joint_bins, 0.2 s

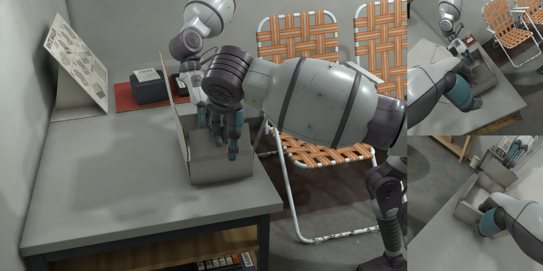R joints 109 43 -110 88 123 -43 -64, 721 -130 826, 0 0 -100, 3 100 0, 3, tips 21 55 152, 29 78 154, 5 78 153. L joints 81 43 -52 89 96 -81 -56, 734 179 941, 0 1 -100, 4 100 1, 44, tips 21 -26 153, 30 -90 155, 6 -91 154. Torso joints 469. Base. Camera 956 1006 1470, -17 -85 -50, -97 23 -6

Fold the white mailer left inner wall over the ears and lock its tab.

128 128 128 128 128 128 128 0 128 128 128 128 128 128 128 128 128 128 122 126 130 123 130 135 95 128 128 128 128 128 128 128 128 128 128 128 128 128
